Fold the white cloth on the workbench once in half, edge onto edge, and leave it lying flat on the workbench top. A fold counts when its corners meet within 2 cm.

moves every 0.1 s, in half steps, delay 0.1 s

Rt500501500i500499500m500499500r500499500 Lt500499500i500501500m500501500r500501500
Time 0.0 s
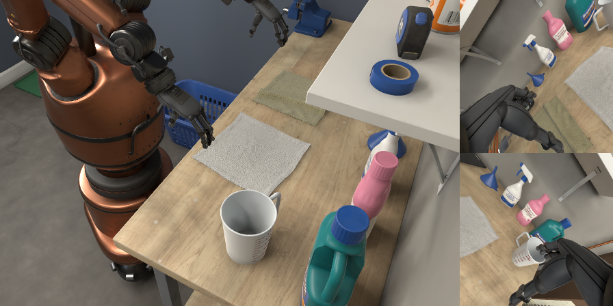C546 R481640403500600500588500453080t513490603i518589604m503590605r489590602e394560440 L526640505501600500411501547081t513510603i518411604m503411605r489410602e454558562

R499510514500502500500t500512501i500488501m500488500r500488500 L494510495500502500500t500489501i500512501m500512500r500512500
R500528536500504500500t500511501i500486501 L487528487500504500500i500514501
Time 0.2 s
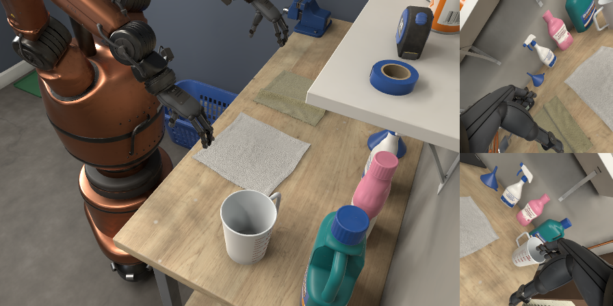C546 R481641404500600500588500452080t513492604i518586605m503587605r489587602e395559441 L526641505501600500412501547081t513508604i518414605m503413605r489413602e454558562

R503546558500506500500t500514501i500487501m500488500r500489500 L482546481500506500500t500486501i500513501m500512500r500512500
R504560574500506500500t500512500i500489500m500488500r500489500 L477558477500508500500t500488500i500511500m500512500r500512500
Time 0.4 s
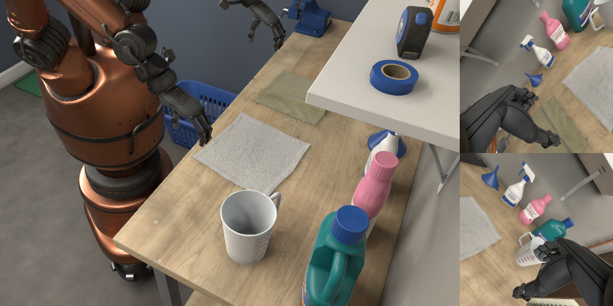C546 R481646410500600500587500450063t513501605i518576605m503578605r489578602e397559444 L524646503501600500413501549064t513499605i518424605m503422605r489422602e455559559

R503562575502506501500t500512500i500490500m500488500r500488500 L477560477500508500500t500488500i500510500m500512500r500512500
R502558570502508501500t500505500i500498500m500499500r500493500 L479556479500506500500t500495500i500502500m500502500r500506500
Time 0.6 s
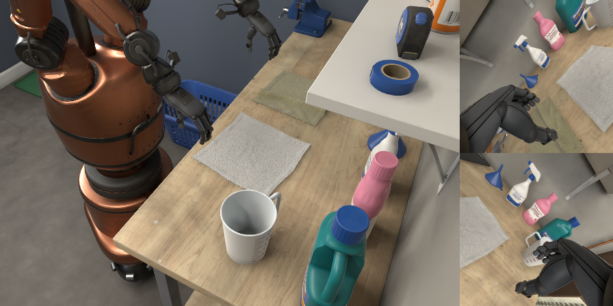C546 R481653418500600500586500449049t513508605i518569606m503571605r490571602e404558451 L522653500501600500414501552050t513492605i518431606m503429605r489429602e457559555

R501552561500508500500t501519498i500490499m500495499r500495500 L479554479502506501500t501481498i500510499m500505499r500505500e503504434
R501542548500506500500t500505500i500496500m500498500 L482546484502506501500t500495500i500504500m500502500e517512468
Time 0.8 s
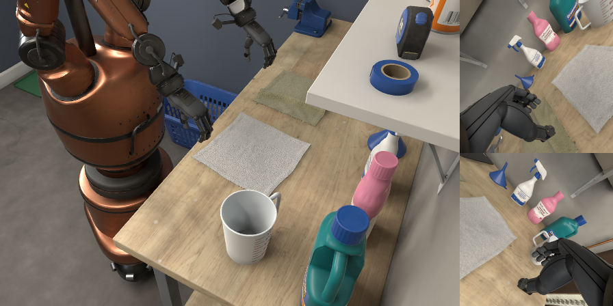C546 R482659425500600500584500446044t513513605i518568606m503571605r490568602e412558463 L519659498500600500416500554044t513488605i518432606m503430605r490432602e457560547

R502536537500504500500t501518497i500488498m500491499 L486540489t501482497i500512498m500508499e531518506
R500536533500504500500t500494500i500502500m500498500 L490534490498502499500t499506500i500498500m500502500e537522518
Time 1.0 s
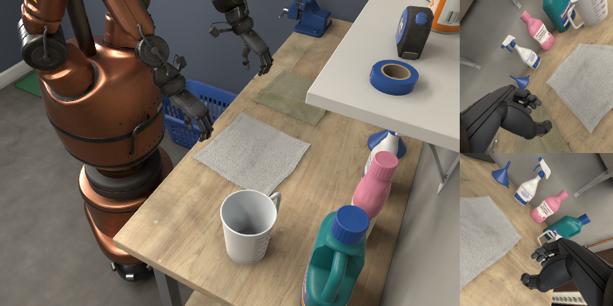C546 R482663429500600500584500445032t513520604i518562605m503566605r490567602e418560471 L518663496500600501416499555032t513480604i518438605m503434605r490434602e460561547

R499538534 L489536489
R501552541500502500500 L485554486500504500500
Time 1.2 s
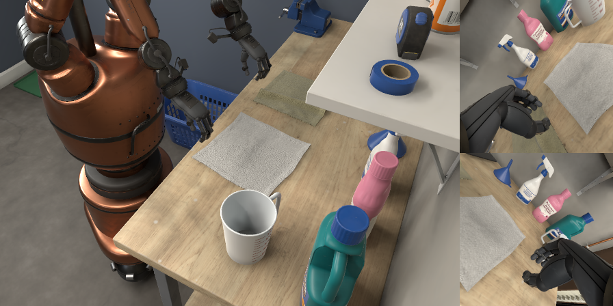C546 R482667433500600500583500444033t513518604i518563605m503565605r490567602e422563478 L517667495500600500417500555033t513482604i518437605m503435605r490434602e464564549

R503572548500504500500 L483574482499504502500
R503586548i500501500 L486586482i500499500
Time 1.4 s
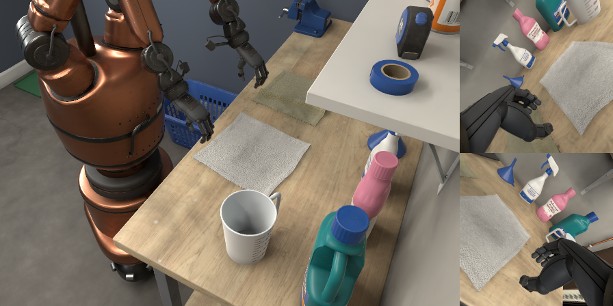C546 R482675438500600500582500443038t513514604i518565605m503566605r490567602e429569487 L515675493500600501418500557039t512486604i518435605m503435605r490434602e471569549

R501588541e566588581 L488588486
R498578532e551580565 L487576487
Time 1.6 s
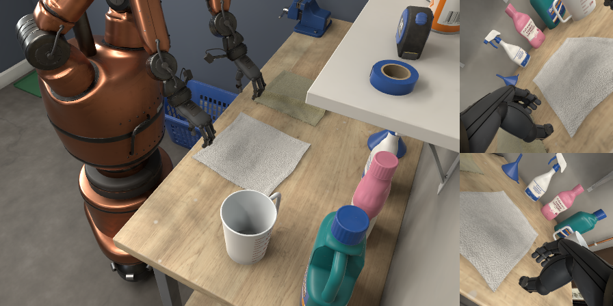C546 R483684443500600500582500443039t513514604i518565605m503566605r490567602e437578496 L514685492500600500418499557040t512487604i518435605m503434605r490434602e478576549

R499560524 L489558491
R499534514 L494534495
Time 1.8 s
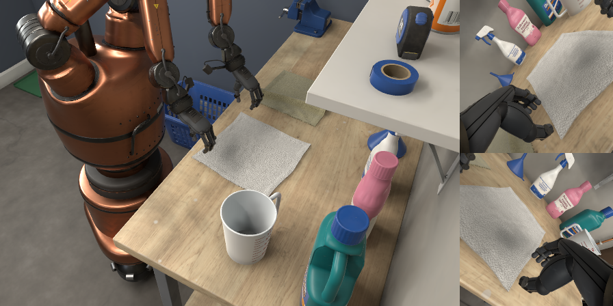C546 R483691446500600500582500443039t513514604i518565605m503566605r490567602e440585501 L513692491500600500418500557040t512487604i518435605m503434605r490434602e483582548

hold
L498500499
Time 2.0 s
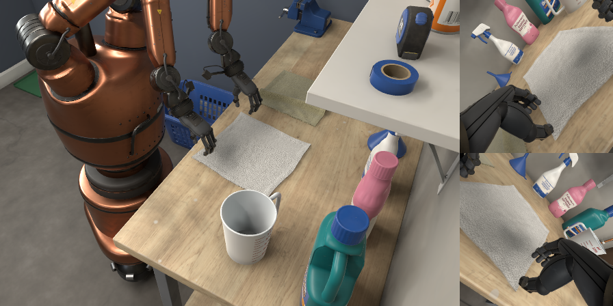C546 R483693447500600500582500443039t513514604i518565605m503566605r490567602e441587502 L513693490500600500418500557040t512487604i518435605m503434605r490434602e484584548

hold
R500500500
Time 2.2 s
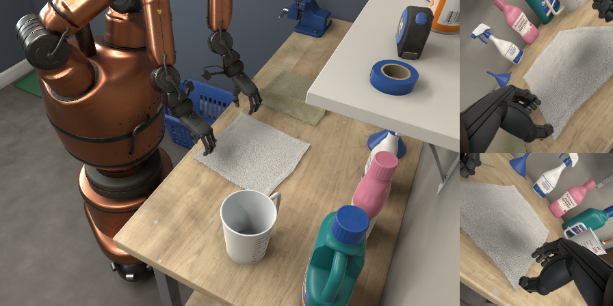C546 R483693447500600500582500443039t513514604i518565605m503566605r490567602e441587501 L513693490500600500418500557040t512487604i518435605m503434605r490434602e484584548

hold
R502508501 L500506500
R503524502497502500500 L501522498500502500500
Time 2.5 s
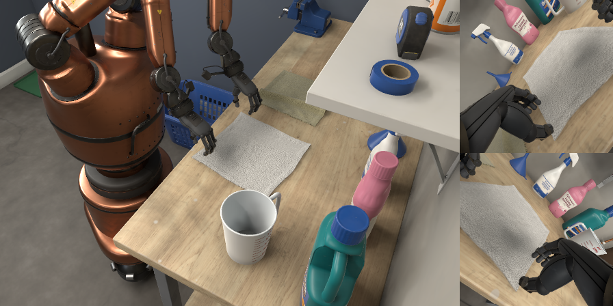C546 R483693447500600500582500443039t513514604i518565605m503566605r490567602e442587502 L513693490500600500418500557040t512487604i518435605m503434605r490434602e484584548

R508534503 L501534498
R509534505 L501536498
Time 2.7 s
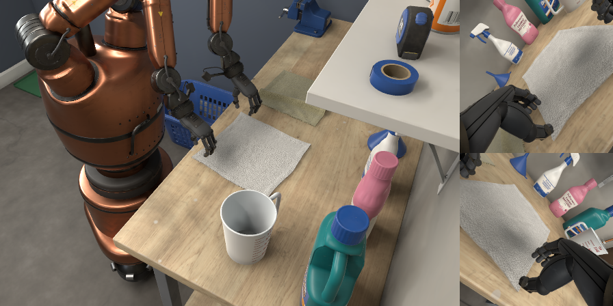C546 R483697447500600499582500443039t513514604i518565605m503566605r490567602e443591504 L513696490500600500418500558040t512487604i518435605m503434605r490434602e486587547

R505526504 L500526497
R500516500 L498514496
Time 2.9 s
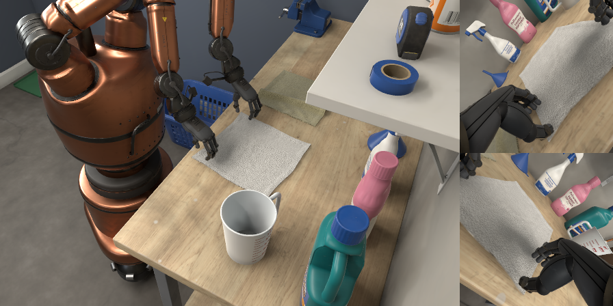C546 R484700447500600499582500442039t513514604i518565605m503566605r490567602e445594504 L513700490500600500418500558040t512487604i518435605m503434605r490434602e488590547

R500508500 L498508499
R499506502 L499506502
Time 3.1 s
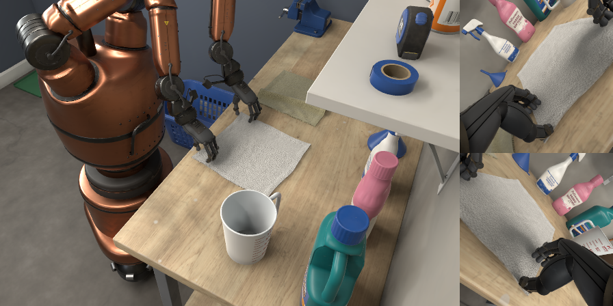C546 R484701447500600499582500442039t513514604i518565605m503566605r490567602e445596504 L513701489500600500418500558040t512487604i518435605m503434605r490434602e489591547

R499506502 L499506502
R500506500 L500506500
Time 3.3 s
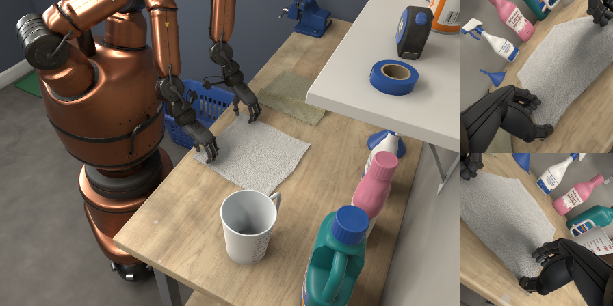C546 R484702448500600499582500442039t513514604i518565605m503566605r490567602e446596504 L513702490500600500418500558040t512487604i518435605m503434605r490434602e489592547

L500506500
hold
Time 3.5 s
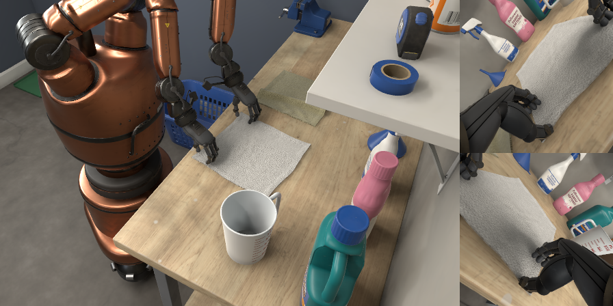C546 R484703448500600499582500443039t513514604i518565605m503566605r490567602e446597504 L513702490500600500418500558039t512487604i518435605m503435605r490434602e489593547

hold
L500502500500500500500m500499501
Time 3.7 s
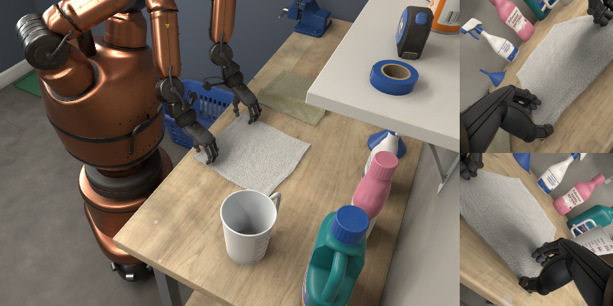C546 R484703448500600499582500443039t513514604i518565605m503566605r490567602e446597504 L513703490500600500418500558039t512487604i518435605m503435605r490434602e489593547

R498504499 L500504500
R498506499 Li500499500
R500506500 L499506502
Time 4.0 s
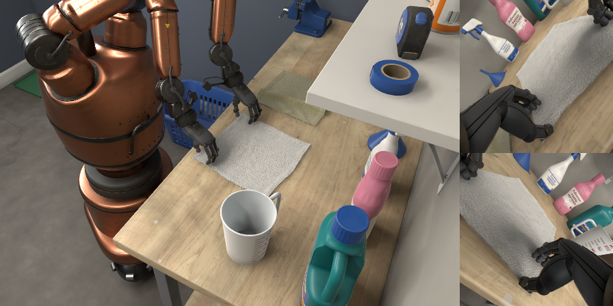C546 R484703447500600499582500443039t513514604i518565605m503566605r490567602e446597504 L513703490500600500418501558039t512487604i518435605m503435605r490434602e490593547

R500506500 Lt501500501
Rm500500501 Li500498501m500498501
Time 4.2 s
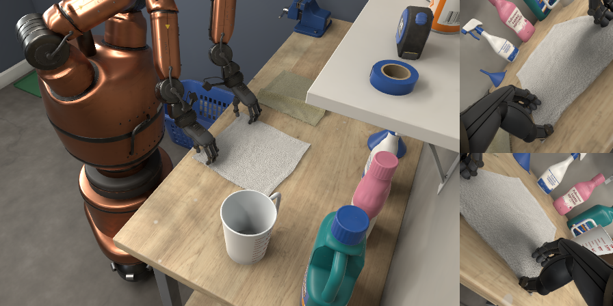C546 R484703447500600499582499442039t513513604i518565605m503566605r490567602e446598505 L513703490501600500418501558039t512487604i518435605m503435605r490434602e490593547

R500506500t499499501
hold
Lt501501500
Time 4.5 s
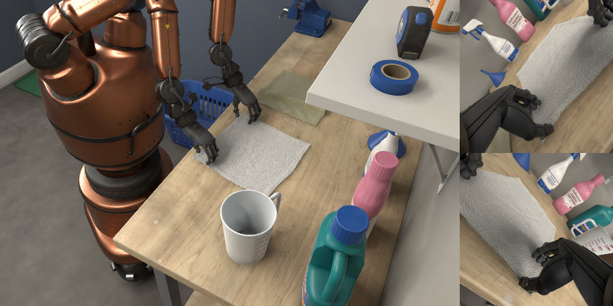C546 R484703447501600499582499442039t513513605i518565605m503565605r490567602e446598505 L513703490501600499418501558039t512486605i518435606m503435605r490434602e490593547

Ri500501500
Li500498500
Rt500505500i500496501m500496501r500495500 Lt500495500i500505500m500504501r500505500
Ri500496500m500495500 Li500506500m500505500
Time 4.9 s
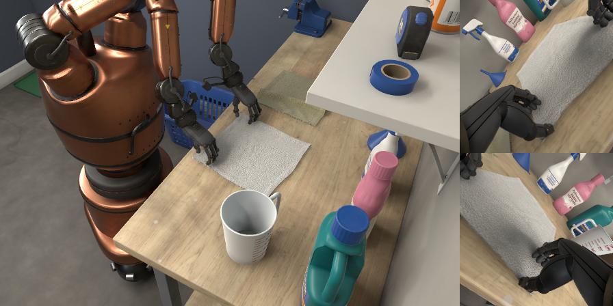C546 R484703447500600499582499442039t513513605i518564605m503565605r490566602e446598505 L513702490501600499418501558039t513486605i518435606m503435605r490435602e490593547

Rt500506499i500495500r500495500 Lm500505500r500505500
R497508500t500506500i500494500m500494500r500494500 Lt500495500i500507500m500506500r500505500
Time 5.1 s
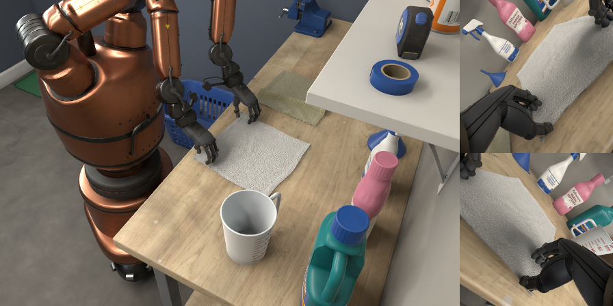C546 R485703447500600499582499442033t512516605i518562605m503562605r490562602e446598505 L513702489501600499418501558032t513483605i518438606m503438605r490438602e490593547

Rm500495500r500494500 Lt500495500i500507500m500505500r500505500
Rt500504500i500495500m500495500r500494500 Lt500495500i500507500m500505500r500505500
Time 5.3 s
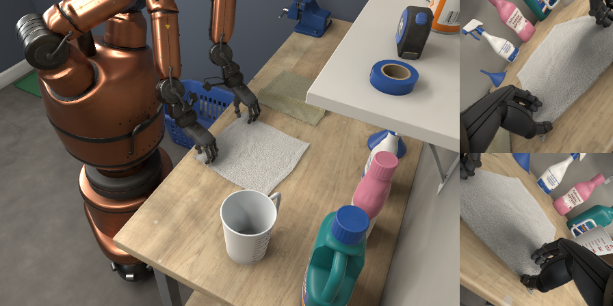C546 R485703447501600499582499442028t512519605i518559606m503559605r490559602e446598505 L513702489501600499418501558027t513481605i518441606m503441605r490441602e490593547

Rt500506500i500494500m500495500r500494500 Lt500494500i500508500m500505500r500505500
R497506500i500493499m500495500r500494500 L499508502t500495499i500508499m500505500r500505500
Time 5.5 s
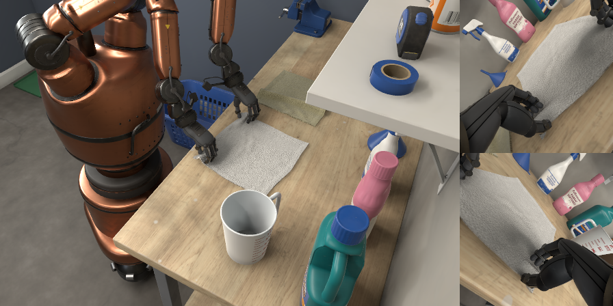C546 R485703447501600499582499442024t512520605i518557606m503557605r490555602e446598505 L513702489501600499418501558022t513478605i518444606m504444605r490444602e490593547

Rt500506499m500495500r500494500 Lt500495499i500509499m500505500r500506500
Rt500506499i500494499m500495500r500494500 Lt500495500i500509499m500505500r500506500
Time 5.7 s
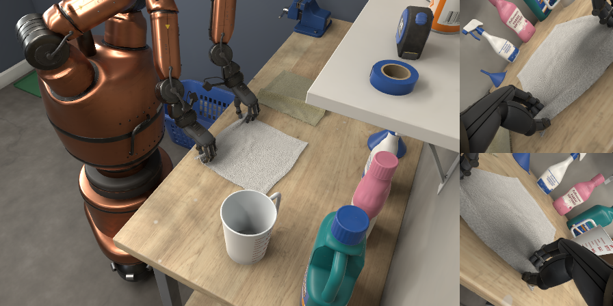C546 R484703447500600499582499442017t512524605i518553605m503553605r490552603e446597505 L513702489501600499418501558015t513475604i518449606m504447605r490447602e490593547

Rt500506499i500496500m500496500r500494500 Lm500505500r500506500
R497508500t500504500m500496500r500494500 Lt500496500i500506499m500505500r500506500
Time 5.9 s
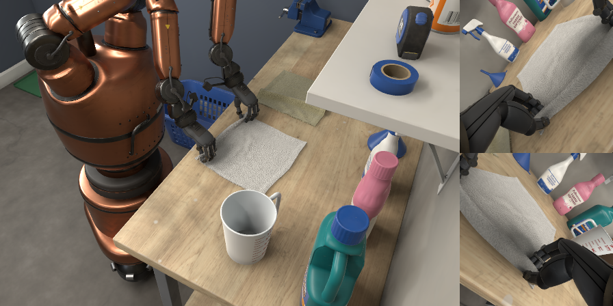C546 R484703447500600499582499442011t513527604i518550605m503551605r489548603e446598505 L513702489501600499418501558009t513473605i518452606m504450605r490451602e490593547

Rt500503500i500496500m500496500r500494499 Lt500495500i500507499m500504500r500506500
R497506500t500503500i500496500m500496500r500494499 Lt500494499m500504500r500506500
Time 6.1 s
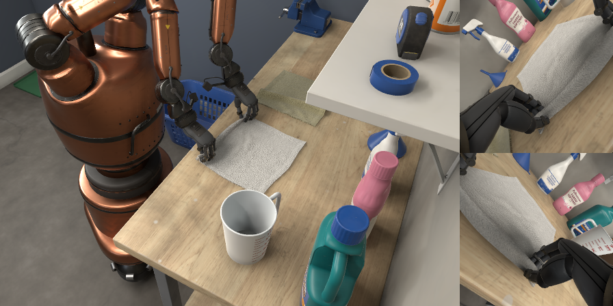C546 R484703447501600499582499442008t513528604i518549605m503548605r489545603e446598505 L513703489501600499418501558006t513472605i518454606m504453605r489455603e490593547

Rt500504500i500496500m500496500r500494500 Lt500493499i500501499m500504500r500506500
Rt500505500i500496500m500496500r500495500 Lt500497499i500500499m500505500r500506499
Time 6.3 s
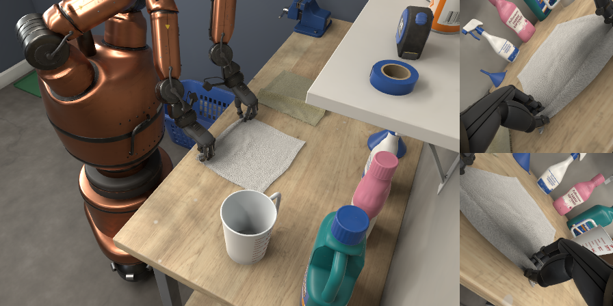C546 R484703448501600499582499442005t513529605i518547605m503546605r489541602e446598505 L513702489501600499418501558005t513472605i518455606m504454605r489458603e490593547

Rt500505500i500495500m500496501 L496506502m500505500
Rt500506500i500495500m500496501 Lm500505500
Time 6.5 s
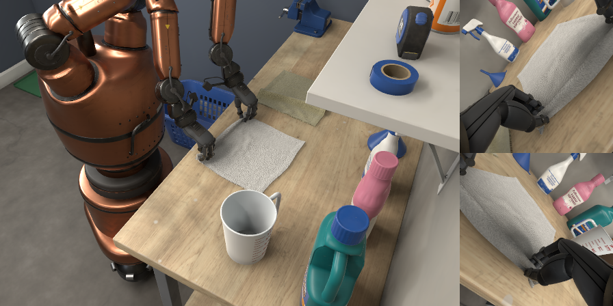C546 R484703448501600499582499442003t512529605i518546606m503545605r489539602e446597504 L513702489501600499418501558004t513472605i518454606m504456606r489461602e490593547

Rt500502499i500494499m500495500 L498508503t501484495i499508497m500503498r500499500
Rt500504498m500499499 Lt503470486i499516493m500507495r500499500
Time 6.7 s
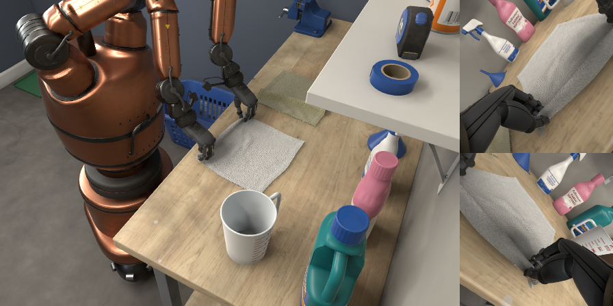C546 R485703447501600499582499442002t512529606i518544606m503544606r489538602e446597504 L513702489501600500418501558003t513472605i518454605m504457606r489462602e490593547

Rt502520493i499489496m500494497 Lt505459476i498523488m501510493
Rt504534485i498482492m501491495 L499506502
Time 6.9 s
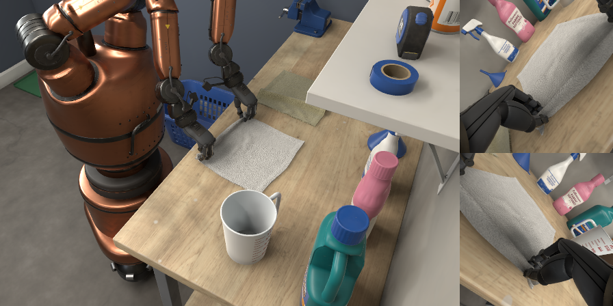C546 R485703447500600499582499443002t512528605i518543606m503543605r489538602e446597504 L513703489500600500418501558001t512469604i514455605m502456605r489461602e490593547

Rt506544474i497476486m501487493 L500506503
Lr500501500
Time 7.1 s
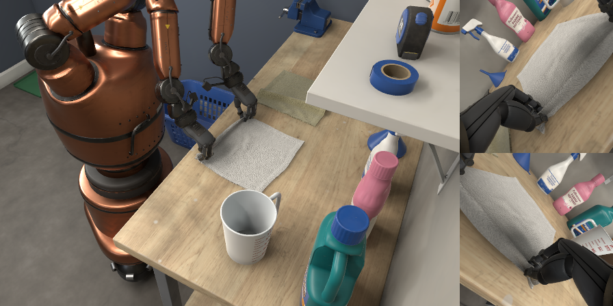C546 R484703448500600499582499442000t512530605i518543606m504542605r489538602e446597504 L513703490501600500418501558000t513468604i517455605m501457604r489461602e490593547

Lt505462476i498524487
hold
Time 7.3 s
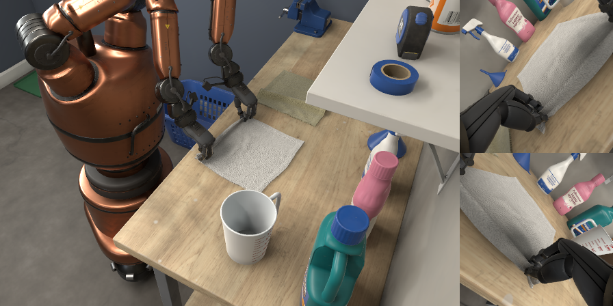C546 R484703448500600499582499442000t513532605i518544606m504542605r489538602e446597504 L513703490501600500418501558000t514468604i518455605m501458604r489462602e490593547

Lm503510494
R501504498i497475486 L500504500
R505490496 L504490495
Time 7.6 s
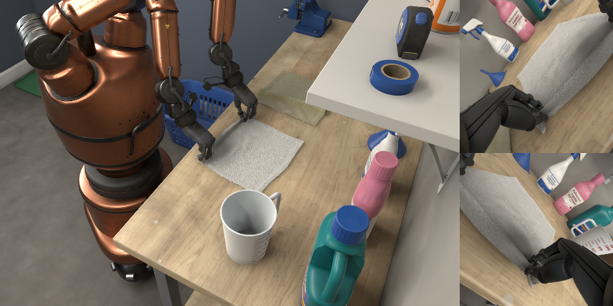C546 R484703448500600499582499442000t513532605i518544606m504542605r489538602e446597504 L513702490500600500418501558000t514468604i518455605m502457604r489462602e490593547

R510470493502500501500 L510470490m502511494
R518446486 L519446485
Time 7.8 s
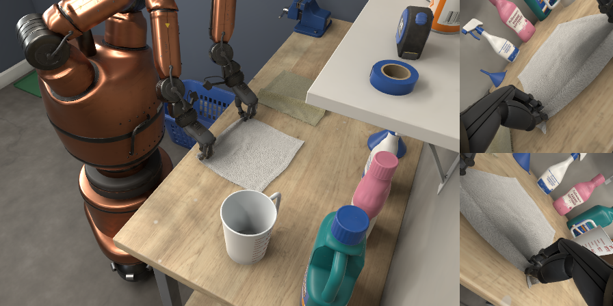C546 R486701447500600500582500442000t513532605i518544606m504542605r489538602e445594502 L514700489500600500418500558000t514468604i518454606m503457605r489462602e488590547

R525432484 L525430481503500500500
R534430478502498501500 L532428474
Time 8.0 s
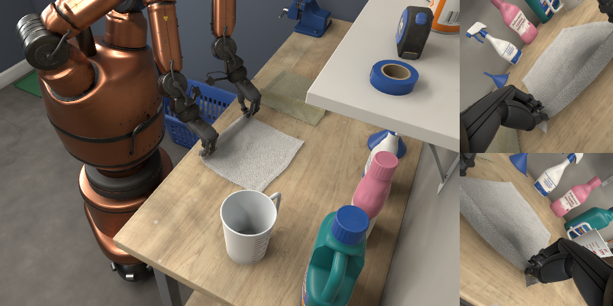C546 R488693445500600500582500442000t512532605i518544606m504543605r489538602e442586498 L517693487500600501418500558000t514468604i519454606m503457605r489462602e484585545

R542434472 L540434470e456452461
R542444472 L540444470e460462457
